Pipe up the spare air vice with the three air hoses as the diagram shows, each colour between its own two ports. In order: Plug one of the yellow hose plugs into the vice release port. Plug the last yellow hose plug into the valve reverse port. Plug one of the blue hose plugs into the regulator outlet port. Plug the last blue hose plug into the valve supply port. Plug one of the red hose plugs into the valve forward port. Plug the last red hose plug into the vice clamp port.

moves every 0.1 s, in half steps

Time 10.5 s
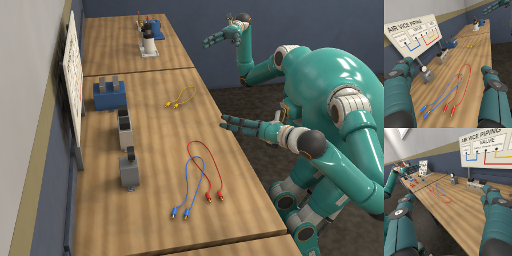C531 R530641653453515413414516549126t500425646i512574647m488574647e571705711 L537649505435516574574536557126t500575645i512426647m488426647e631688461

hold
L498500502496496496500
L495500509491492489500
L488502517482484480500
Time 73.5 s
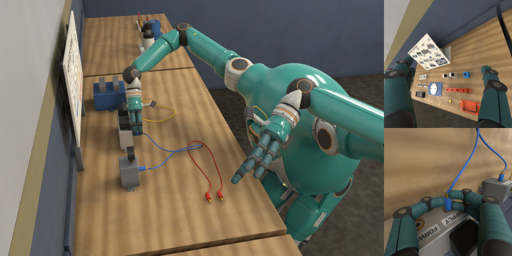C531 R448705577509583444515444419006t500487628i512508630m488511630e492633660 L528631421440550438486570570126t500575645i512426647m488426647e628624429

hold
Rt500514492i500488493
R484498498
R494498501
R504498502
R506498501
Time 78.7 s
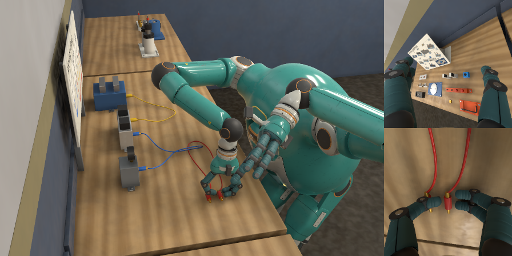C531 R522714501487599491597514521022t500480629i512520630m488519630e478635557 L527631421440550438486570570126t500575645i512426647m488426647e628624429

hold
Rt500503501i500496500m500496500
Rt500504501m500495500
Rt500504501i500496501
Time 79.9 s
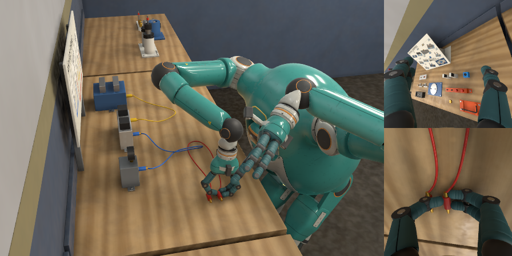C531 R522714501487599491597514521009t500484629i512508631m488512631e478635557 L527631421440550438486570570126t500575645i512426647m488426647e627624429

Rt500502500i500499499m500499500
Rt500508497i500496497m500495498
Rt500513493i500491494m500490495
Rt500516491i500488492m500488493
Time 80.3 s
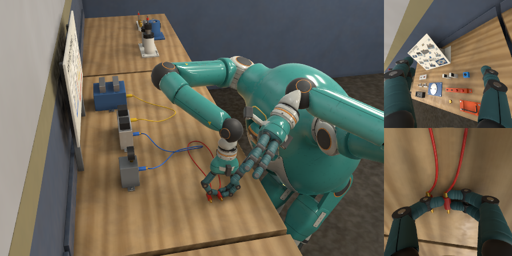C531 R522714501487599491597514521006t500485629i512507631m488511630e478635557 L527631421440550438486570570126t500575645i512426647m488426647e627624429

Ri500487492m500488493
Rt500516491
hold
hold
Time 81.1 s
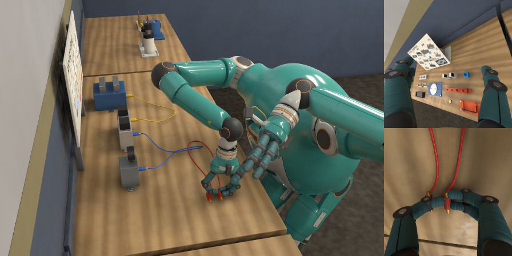C531 R522713501488599491597514521005t500486629i512507631m488511631e478635557 L527631421440550438486570570126t500575645i512426647m488426647e627624429

R488444517496514496500
R470428547489528491500
R451434573485540485500e453464623
R440456590480544482500
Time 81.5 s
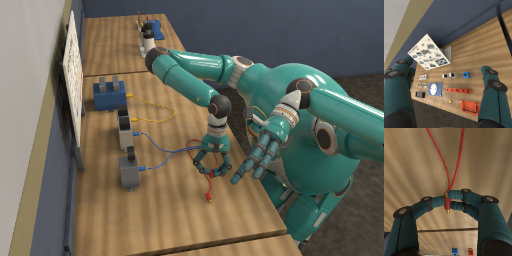C531 R514699512492598484600507497005t500486630i512507631m488511631e472628573 L527631421440550438486570570126t500575645i512426647m488426647e628624429

R435474598482546482500
R435482602486548479500
R433484599490548481500
R428490593499548484500e518502651
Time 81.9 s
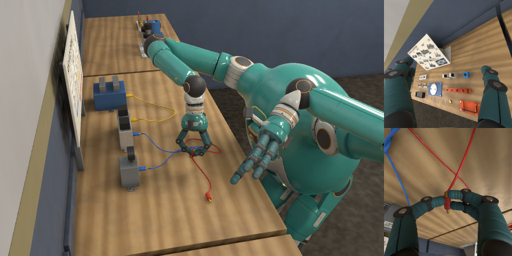C531 R499695534499597476592491462005t500486630i512507631m488511631e467629611 L527631421440550438487570570126t500575645i512426647m488426647e628624429

R426496593505550486500e532498632
R431498597509550489500e539500619
R437502600511548491500e546500604
R441506602513548491500
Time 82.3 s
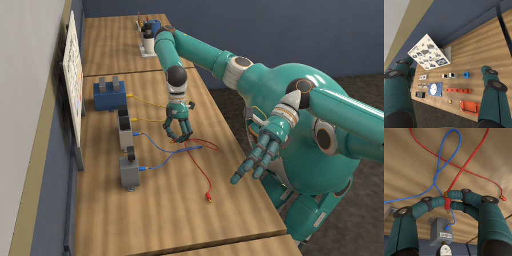C531 R485695555500598482571487431005t500486630i512507631m488510631e475629638 L527631421440550438486570570126t500575645i512426647m488426647e628624429

R441510602514548495500
R439516600514546497500
R435520598516544499500
R435524597516542500500
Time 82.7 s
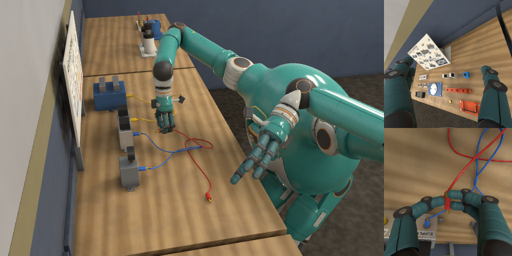C531 R473698575498600491547493412005t500486630i512507631m488510631e486631654 L527631421440550438486570570126t500575645i512426647m488426647e628624429

R432524587512538503500
R427526573510532503500
R431524553508524501500
R441520532504516502500
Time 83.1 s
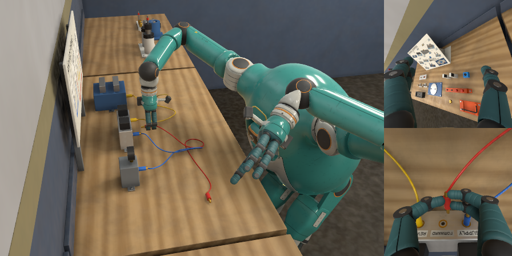C531 R457704592496600499523500403005t500486630i512507631m488510631e491632659 L527631421440550438486570570126t500575645i512426647m488426647e628624429

R461514514
R482506506500502502500
hold
hold
hold
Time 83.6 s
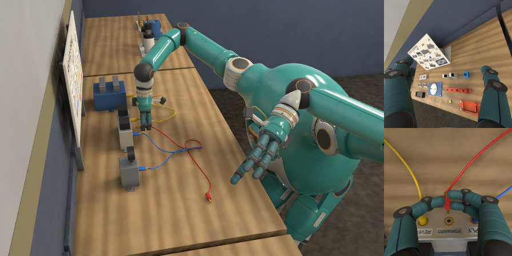C531 R453705593495600499521500402005t500486630i512507631m488510631e490632658 L527631421440550438486570570126t500575645i512426647m488426647e627624429

hold
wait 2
R494498497500502500500
R489496495
R487494495500504498500
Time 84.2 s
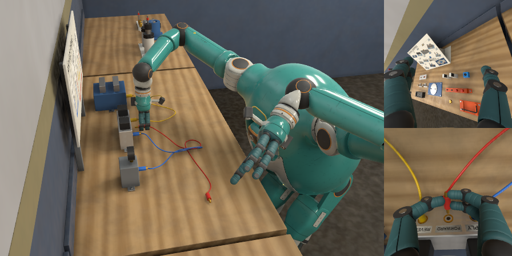C531 R452705592495600499520500402005t500486630i512507631m488510631e490632658 L527631421440550438486570570126t500575645i512426647m488426647e627624429

R487494495500504498500
R486496495
R486498497
R488500497
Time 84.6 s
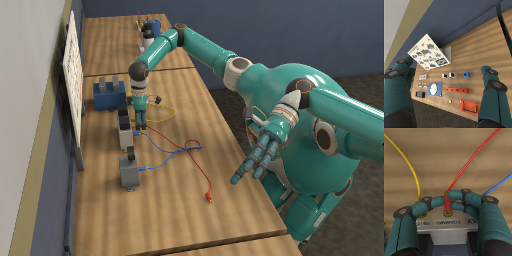C531 R449704592496600499518500402005t500486630i512507631m488510631e488633656 L527631421440550438486570570126t500575645i512426647m488426647e627624429

R490502497
R490500497
R488498497
hold
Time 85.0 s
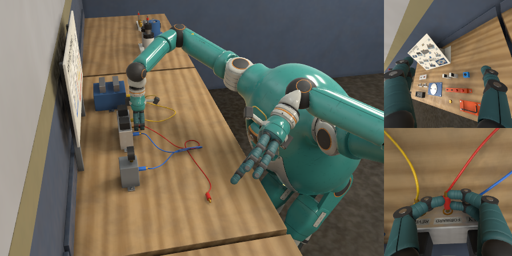C531 R447704591497600500518500402005t500486630i512507631m488510631e487633655 L527631421440550438486570570126t500575645i512426647m488426647e627624429

hold
hold
R488500499500498504500
R484500498500494504500
R484500498
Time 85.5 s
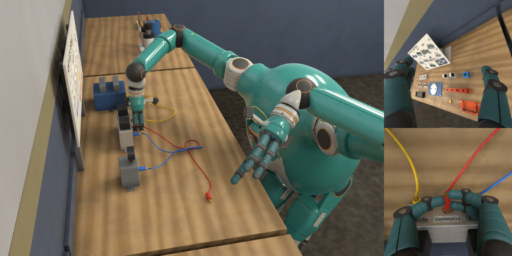C531 R446704591496600500520501402005t500486630i512507631m488510631e486633655 L527631421440550438486570570126t500575645i512426647m488426647e627624429

R480498496498498502500
R476498496
R476498496
R480500496
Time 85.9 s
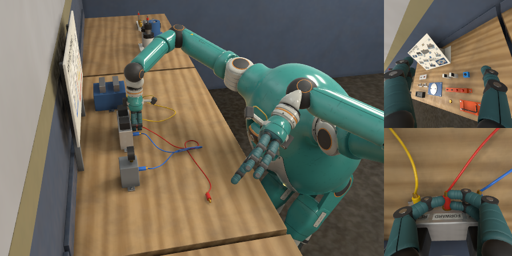C531 R445704591496600500521501402005t500486630i512507631m488510631e486633654 L528631421440550438486570570126t500575645i512426647m488426647e628624429

hold
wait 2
R494500499
R504500502
R506500501
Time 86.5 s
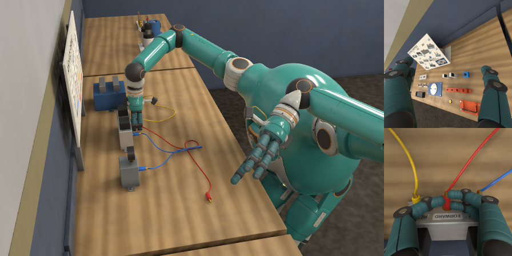C531 R445704591494600499521500402005t500486630i512507631m488510631e486633655 L527631421440550438486570570126t500575645i512426647m488426647e627624429

R506500501i500487493m500488493
hold
Rt500516489i500486492m500487492
hold
R504500502t500511492i500492494m500492494
Rt500501498i500504498m500502498
R502500502t500494501i500511500m500509500
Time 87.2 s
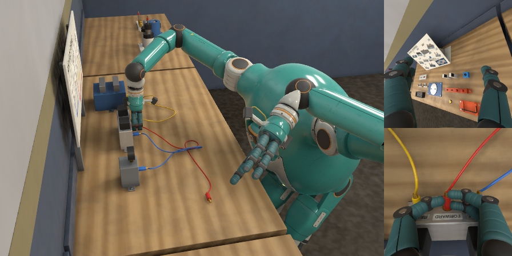C531 R445704591495600499521500402006t500486630i512508630m488511630e487633655 L527631421440550438486570570126t500575645i512426647m488426647e627624429

R502500500t500493501i500512500m500510500
Rt500492501i500511501
Rt500497499i500505500m500503500
Ri500501500
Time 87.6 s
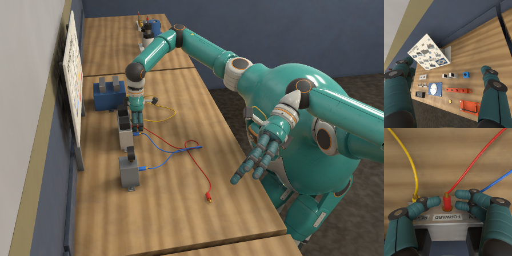C531 R445704591495600499521500402024t500479630i512520631m488520631e487633655 L527631421440550438486570570126t500575645i512426647m488426647e628624429

R502496502
R510478501
R522458496496496500500
R544448476484482501500
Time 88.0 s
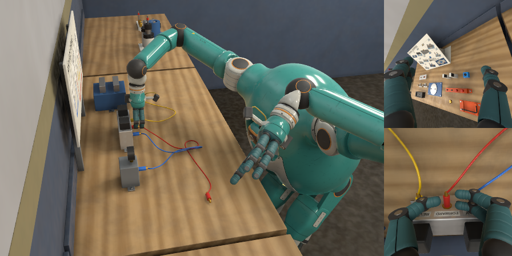C531 R447699591495600498522499402024t500479629i512520631m488520631e488632656 L527631421440550438486570570126t500575645i512426647m488426647e627624429

R562450454472468505500
R566468436465458509500
R563492424459454512500
R563506418459452514500
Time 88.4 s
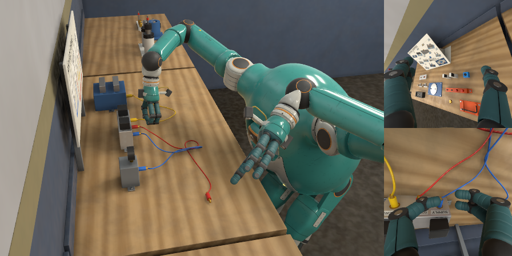C531 R461693578492596472549479415024t500479629i512520630m488520630e495630662 L527631421440550438486570570126t500575645i512426647m488426647e628624429

R564506412463450517500
R559506402476448520500
R554504394488448521500e438500443
R556506390498450518500e420496415
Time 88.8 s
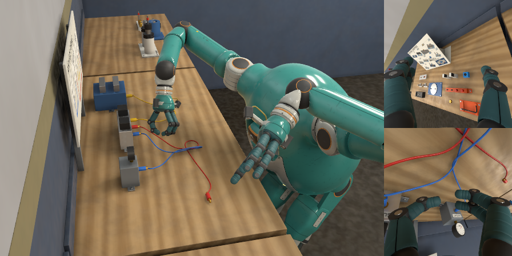C531 R472694559494588454576474441024t500479629i512520630m488520630e489631657 L527631421440550438486570570126t500575645i512426647m488426647e627624429

R560502392508450517500e412498392
R569506399516452517500e415494367
R573504401522452516500
R569502401532454515500
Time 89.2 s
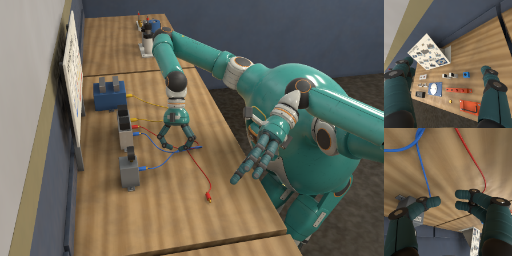C531 R488695534499592461597491476024t500479629i512520630m488520630e471629629 L527631421440550438486570570126t500575645i512426647m488426647e627624429

R565502400539458512500
R567504397541458508500e496478289
R569508397541460506500e523486297
R565516403532466503500e538500326
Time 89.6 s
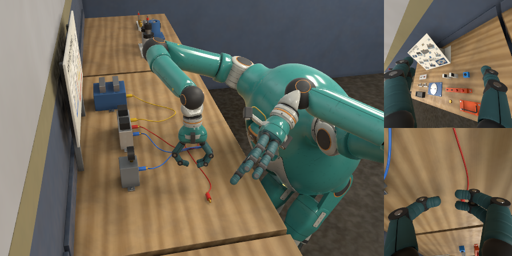C531 R502696513500600491600501506024t500479629i512520630m488520630e469625585 L527631421440550438486570570126t500575645i512426647m488426647e627624429

R560524412520474502500
R548526431508484501500
R538520450502492500500
R520512474
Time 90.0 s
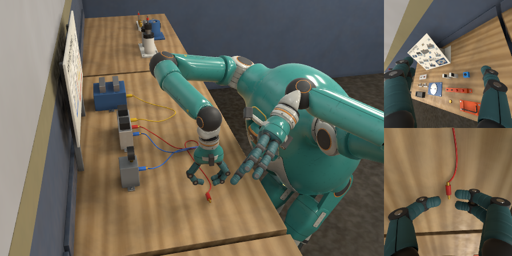C531 R513701498500600501598500519024t500479629i512520630m488520630e477629562 L527631421440550438486570570126t500575645i512426647m488426647e627624429

hold
R500500500498500500500
hold
R500502500
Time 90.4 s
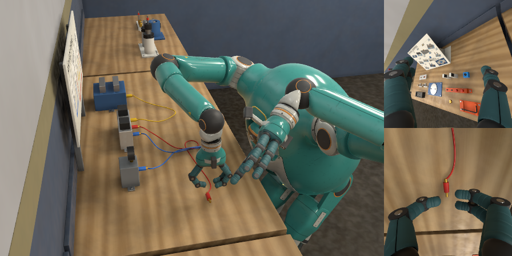C531 R514701497500600500598500519024t500479629i512520630m488520630e477629561 L527631421440550438486570570126t500575645i512426647m488426647e627624429

R498512502496500498500
R495526509494498499500
R493538513492498499500e487514515
R493542511492498499500
